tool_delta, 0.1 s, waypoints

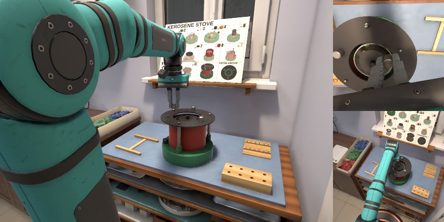R 25 206 718, 1 100 0, -97 1 25, 17. Camera 449, -1 31 95, 100 3 0

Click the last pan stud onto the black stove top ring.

R497528523499500500491
